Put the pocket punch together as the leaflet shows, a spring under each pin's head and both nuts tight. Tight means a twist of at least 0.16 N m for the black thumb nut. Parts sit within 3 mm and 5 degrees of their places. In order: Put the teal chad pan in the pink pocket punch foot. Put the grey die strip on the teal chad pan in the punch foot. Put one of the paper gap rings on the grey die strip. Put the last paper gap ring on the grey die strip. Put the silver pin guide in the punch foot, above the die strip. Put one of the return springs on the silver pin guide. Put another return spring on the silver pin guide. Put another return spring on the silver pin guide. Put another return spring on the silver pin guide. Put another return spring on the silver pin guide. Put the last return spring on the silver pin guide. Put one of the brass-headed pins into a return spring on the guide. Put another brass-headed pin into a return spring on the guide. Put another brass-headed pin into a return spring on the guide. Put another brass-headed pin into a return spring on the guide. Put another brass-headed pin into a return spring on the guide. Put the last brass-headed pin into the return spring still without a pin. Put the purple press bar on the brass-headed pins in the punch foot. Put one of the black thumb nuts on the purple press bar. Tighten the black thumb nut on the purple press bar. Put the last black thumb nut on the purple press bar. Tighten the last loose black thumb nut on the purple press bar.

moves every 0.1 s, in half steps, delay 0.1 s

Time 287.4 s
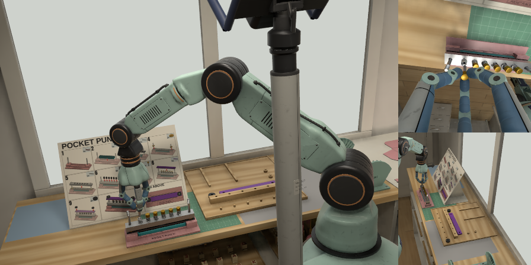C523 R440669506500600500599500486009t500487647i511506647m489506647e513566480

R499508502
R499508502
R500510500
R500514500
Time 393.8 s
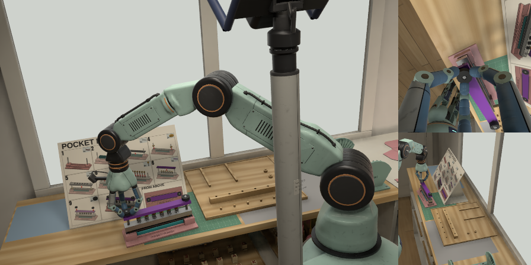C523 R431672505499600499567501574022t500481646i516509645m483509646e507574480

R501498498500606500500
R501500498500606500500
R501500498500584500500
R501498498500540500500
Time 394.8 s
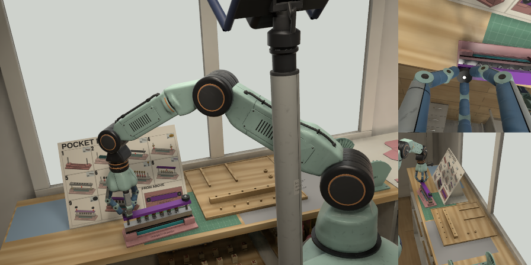C523 R431672505499600500600501494022t500481646i516509646m483510646e507574480

R498500499500428500500
R500500500500400500500
R500500500502392501500
R500500500502392501500
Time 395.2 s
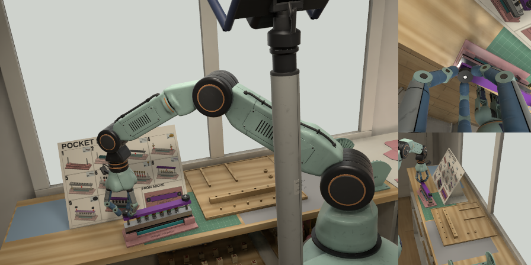C523 R431672505499600500592501539027t500479646i519511646m481510646e507574480

R500500500503394499500i499499499
R500500500503394499500t500499500i500500499
R500500500500392500500i501500500m500501500
R500500500500392500500m500501500
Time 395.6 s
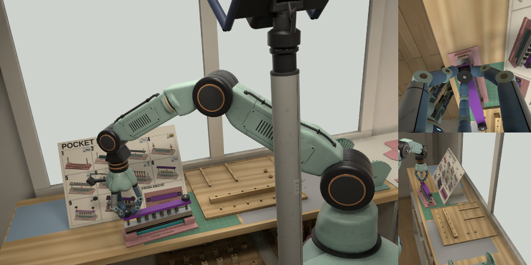C523 R431672505499600501534500594027t500479646i518510645m481510646e507574480

R500500500500392500500
R500500500502392501500t500499500i501501501m499500500
R499500502502394501500
R500500500503390499500
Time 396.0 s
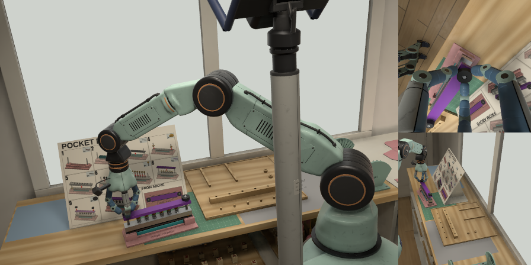C523 R431672505498600500455499589028t500478646i519511646m480511646e507573480

R500500500503390499500
R500500500500392500500
R500500500500394500500m500501500
R500500500502394501500
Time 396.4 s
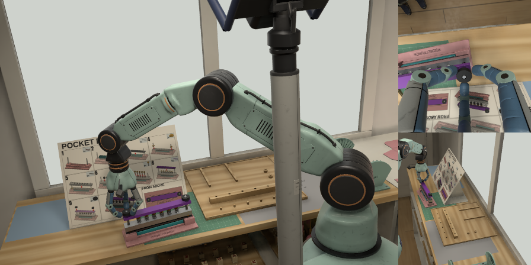C523 R431672505498600500404498527030t500477646i520511646m480511646e507573480

R500500500503392499500
R500500500503394499500
R500500500500392500500
R500500500500392500500
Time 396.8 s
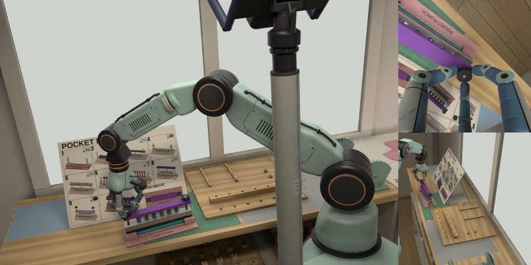C523 R431672505499600500414499448030t500477646i520511646m480512646e507573480

R500500500502392501500
R500500500502390501500
R500500500503392499500
R500500500503394499500
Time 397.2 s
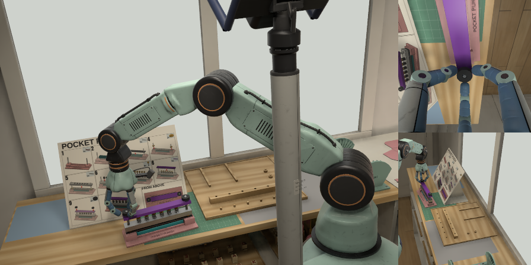C523 R430672505498600500480499402030t500477646i520511646m480512646e507574480

R500500500502392501500
R500500500500394500500
R500500500500392500500
R500500500502416501500
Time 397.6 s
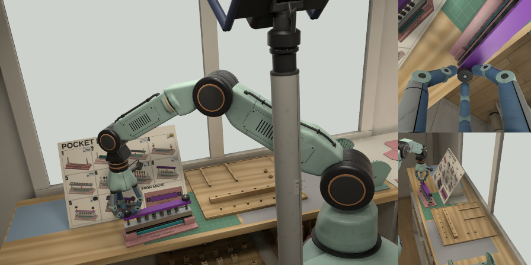C523 R430672505499600500558500418030t500477646i520511646m480512646e507574480

R500500500502460501500
hold
hold
Rt500504500i496498500m504497500
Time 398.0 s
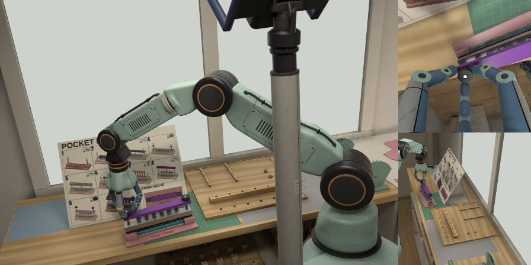C523 R430672505499600500584501446030t500477646i520511646m480512646e507574480

R500500500500502500500
R500500500500504500500i496498500
R500500500500506500500t500501501i500501500m499500500
R500500500500514500500t500502499i495498498m504498498
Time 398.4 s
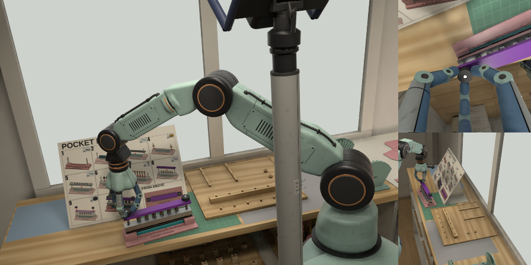C523 R431672505499600500583501444024t500480646i518510647m483510647e507574480

R500500500500548500500t500505498i491495496m509495496
R500500500498586499500t500508496i488493494m512493494
R500500500498604499500m510494495
R500500500498608499500
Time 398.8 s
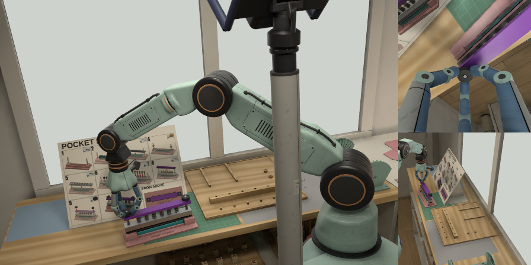C523 R430672505499600500550500413022t500481646i517509646m484509646e507574480

R500500500500608500500i488495495
R500500500500608500500m509495496
R500500500498608499500
R500500500498606499500
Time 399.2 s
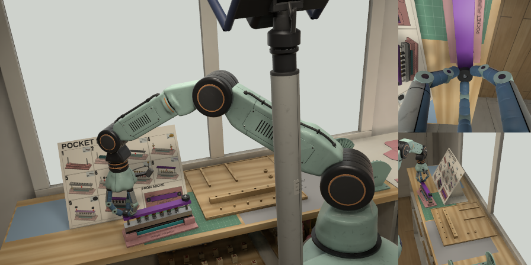C523 R430672505499600500470500404022t500481646i517509646m484509646e507574480

R501500498500608500500
R501500498500608500500
R500500500497608501500
R498500499497608501500
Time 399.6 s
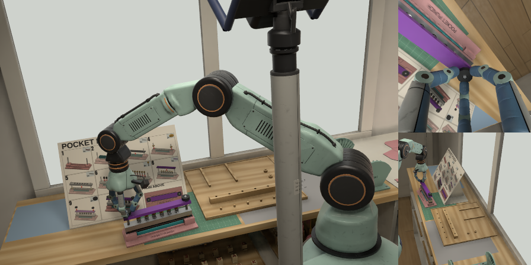C523 R431672505499600500410499457022t500481646i517509646m484509646e507574480

R498500499500606500500
R498500499500608500500
R500500500498608499500
R500500500497608501500
